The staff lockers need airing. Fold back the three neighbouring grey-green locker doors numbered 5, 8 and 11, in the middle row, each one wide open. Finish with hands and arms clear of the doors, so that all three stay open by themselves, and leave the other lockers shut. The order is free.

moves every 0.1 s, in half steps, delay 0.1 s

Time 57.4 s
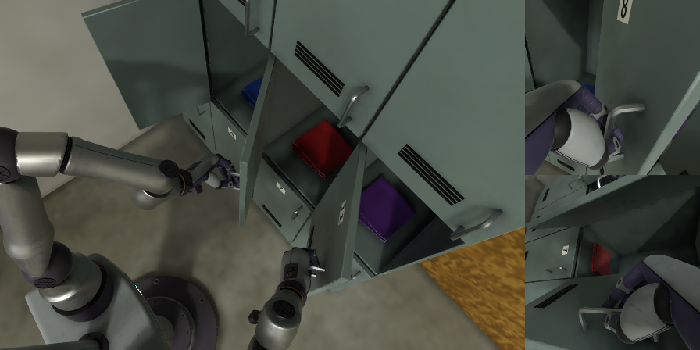C568 R540731283556583503491502600000t516548635i524564639m505555635r488552631 L493733343568572485478500402000t516451634i523443636m505440637r487441633

R410502552503526493500 L416498551497514500500m500509496
R410502560501524492500 L418498557497514500500
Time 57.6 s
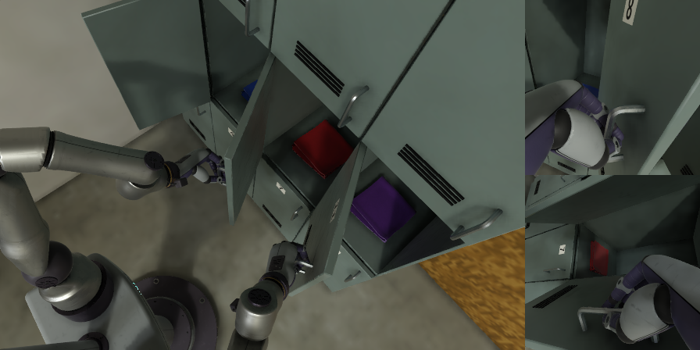C568 R532732287558582498501501600000t516548635i523563639m506555635r488554633 L484733346567571481472501404000t516451634i523443636m506440637r487441633

R416502568499518488500t505525487r500503501 L422498563500512500500
R424502572498514487500t504524488i498472487m500495498r500496499 L430500567500508500500
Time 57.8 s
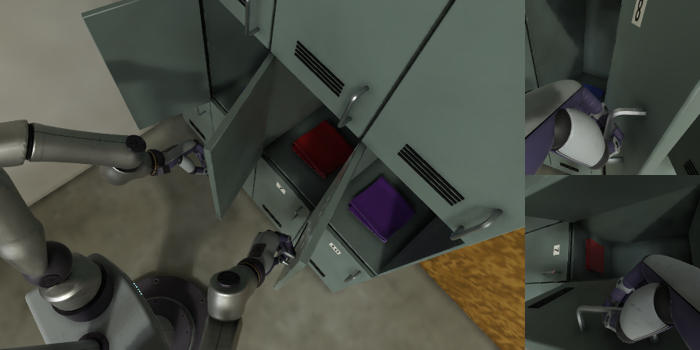C568 R523732293561579494511500599000t517549634i523563639m506556635r487560636 L475733352566571477467500406000t516451634i523443636m506441638r487440633

R427502577497512485500r501493498 L435502574500506500500
R432502583494510482500t503521490i498473488 L440502578500506503500i499516493
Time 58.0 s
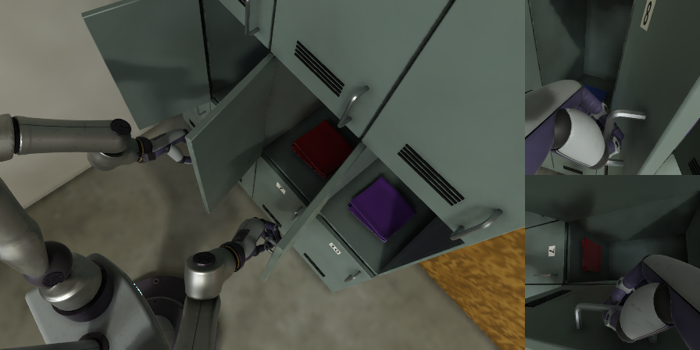C568 R515732301564576490517499599000t518551634i523562638m506556635r487560636 L468732359566571475464500407000t516451634i523443636m506442637r487440633

R444504577494508485500 L452502571500504503500
R454504570495506486500t503518492i498477490m500496498 L464504563500502503500t504479490i499514494m500506497r500505498
